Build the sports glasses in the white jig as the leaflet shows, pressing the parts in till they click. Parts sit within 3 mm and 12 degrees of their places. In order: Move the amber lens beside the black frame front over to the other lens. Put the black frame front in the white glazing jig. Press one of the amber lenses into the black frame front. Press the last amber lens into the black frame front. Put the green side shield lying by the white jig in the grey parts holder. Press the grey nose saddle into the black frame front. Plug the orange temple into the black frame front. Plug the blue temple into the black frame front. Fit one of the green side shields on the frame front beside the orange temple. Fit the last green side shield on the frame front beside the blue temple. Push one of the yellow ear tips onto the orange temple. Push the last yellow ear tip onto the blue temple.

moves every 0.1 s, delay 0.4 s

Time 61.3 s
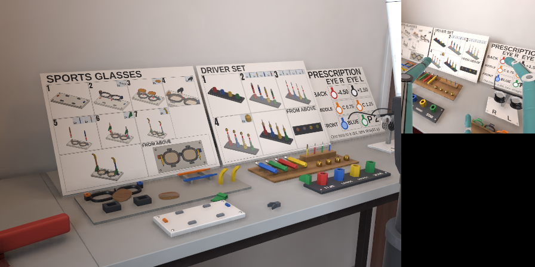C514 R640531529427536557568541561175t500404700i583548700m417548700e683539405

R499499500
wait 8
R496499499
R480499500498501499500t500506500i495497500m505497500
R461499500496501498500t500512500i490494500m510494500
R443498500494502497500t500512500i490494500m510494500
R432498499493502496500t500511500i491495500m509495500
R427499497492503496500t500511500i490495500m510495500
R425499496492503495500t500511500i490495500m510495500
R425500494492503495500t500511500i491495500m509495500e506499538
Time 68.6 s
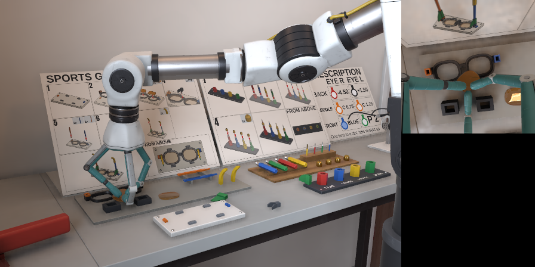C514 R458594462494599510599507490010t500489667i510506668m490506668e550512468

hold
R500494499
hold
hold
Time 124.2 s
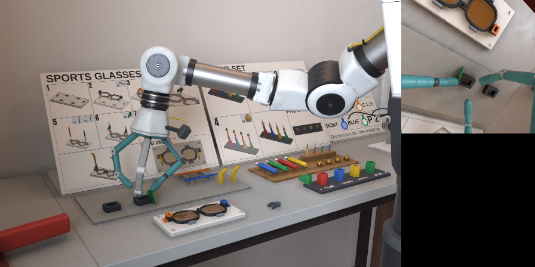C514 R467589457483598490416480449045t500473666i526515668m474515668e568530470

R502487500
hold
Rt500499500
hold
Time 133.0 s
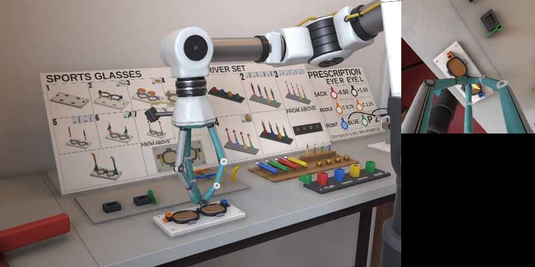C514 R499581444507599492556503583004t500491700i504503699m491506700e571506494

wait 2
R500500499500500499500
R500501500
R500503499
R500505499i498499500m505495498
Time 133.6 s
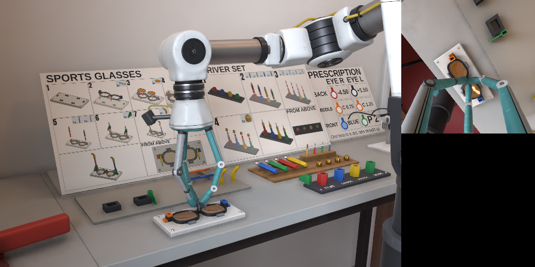C514 R498582444506600492552504585004t500491700i504503699m491506700e571506493

Rt500501500i499500500m502498500
R500503499t500499500i501500500m499500500
Rt500498500i502501500m498501500
Rt500497500i502501500m498501500
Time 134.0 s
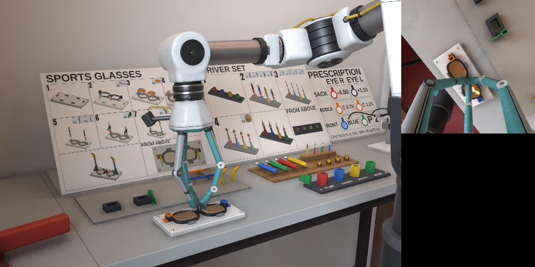C514 R498583444507599492552503585004t500491700i504503699m491506700e571507493

Rt500497500i503502500m498501500
Rt500495500i507504500m495502500
Ri507504500m497501500
hold
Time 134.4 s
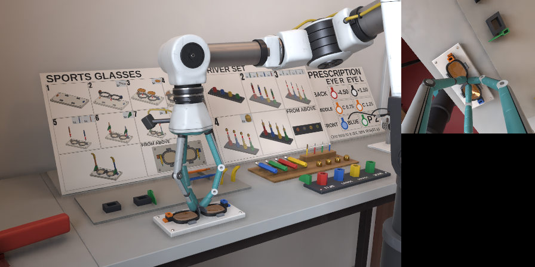C514 R498584444507599492552503585006t500490700i505503699m490507700e571507493

hold
hold
Rm500499500
hold
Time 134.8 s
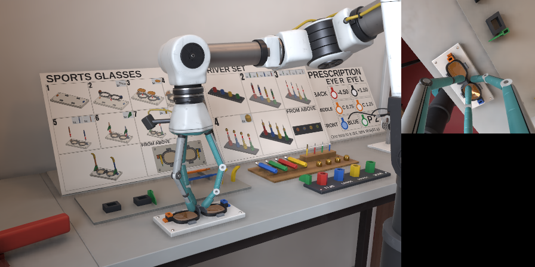C514 R498584444507599492552503585017t500485700i512507699m486509700e571507493

hold
R500495498502499502500t500505500i497498501m505497500
R501492497504499504500
R503491495506499505500t500505500i496497500m505497500
R504493493507500505500t500505500i495497500m505497500
R503498493505500504500t500505500i495497500m505497500
R502503495t500505500i495497500m505497500
Rt500501499i498499499m502499499
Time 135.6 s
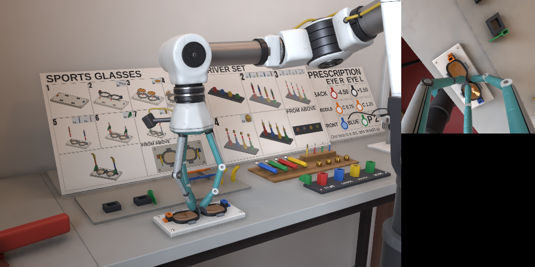C514 R498583444505600493552503586011t500488700i511507700m490506700e571507493

R500503499501500500500t500502499i497498498m504497498
R500500499t500498499i500500498m500500498
R500496499t500492500i506504500m493504500
R500492499t500488500i510506500m489506500
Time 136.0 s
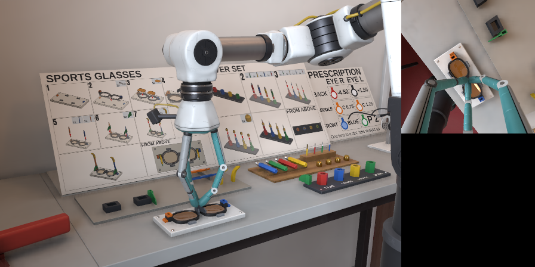C514 R499582443500600499551501586000t500494700i506503700m494503700e571506494

R500489498t500490501m490506501
R500488498
R499490498
R499493499
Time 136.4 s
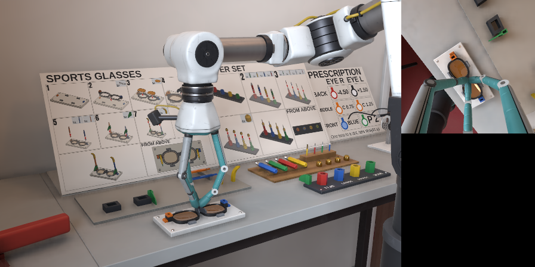C514 R499583443500600500551500586003t500492699i507504699m494503699e571506494

hold
hold
hold
hold
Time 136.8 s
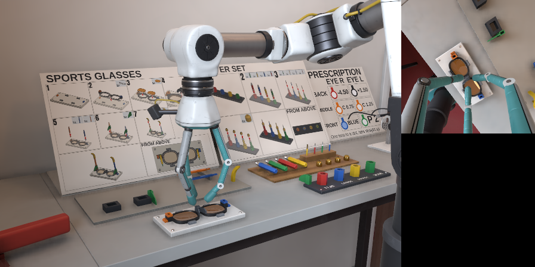C514 R499579443500600500551500586023t500482700i515509699m484509700e571504495

R500499508499512502500t500501500m501499500e511507504
R500499517497523504500t500505499i495497499m506496498
R501499526495534505500t500503500i499499501m502499500
R501500530494538506500t500502499i498499499m503499499
R501500532494540505500t500505498i494497498m507497498
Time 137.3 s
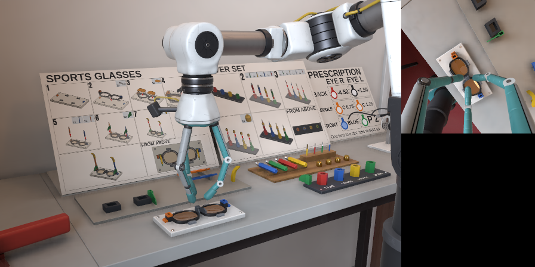C514 R499579443500600500551500586024t500482700i515509699m484509700e571504495

R500500532493541505500t500502500i498499500m502499500
R500500532492541504500t500505499i494496498m505497498
R500500532491541504500t500497502i503502502m495502502
R500500532491541504500
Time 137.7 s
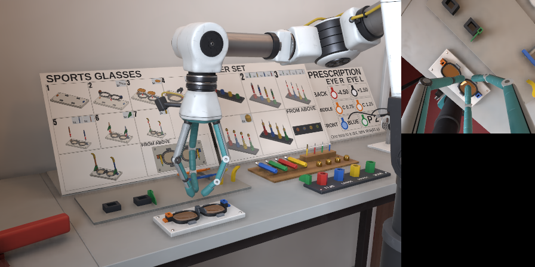C514 R498578449495600496574506567017t500485699i513508699m488507699e578507498

R501500532490541503500
R501501532489540503500t500499500
R500501532488540502500i501500500
R500501532487540502500
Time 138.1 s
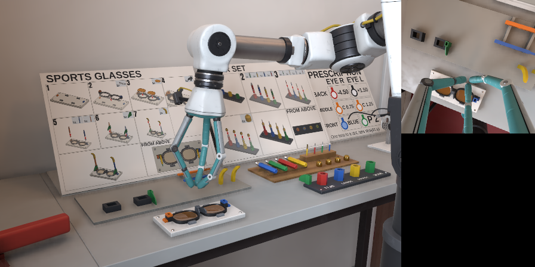C514 R498579459488599491595514528007t500489698i508505698m492505698e588511501

R500500532487540501500
R501501531486539501500
R500500532485539501500
R501501532484538500500
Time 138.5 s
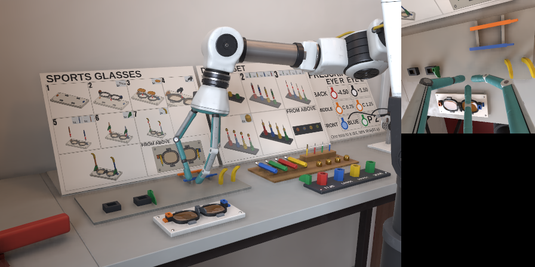C514 R497579469480597487597518483016t500486700i512507700m487507700e598514502

R500500532484538500500
R500501531483538499500
R500501532482538498500
R500501532481537498500e512512494
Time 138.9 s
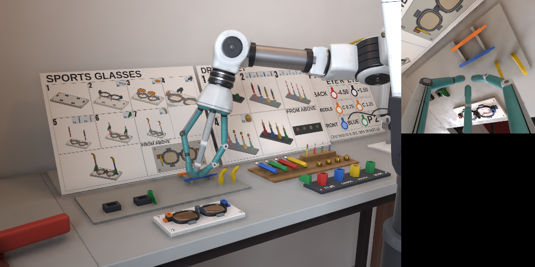C514 R497579479472594482580512441016t500486700i513507700m487507700e605518502

R500501531481536498500
R498505526483531498500
R496508520486526498500
R496507512
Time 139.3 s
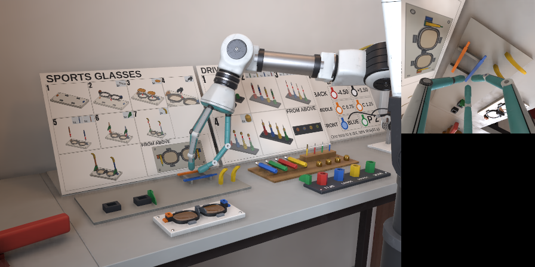C514 R496579489465591478549498413016t500486700i513507700m487507700e610521501

R497504505496509499500
hold
hold
hold
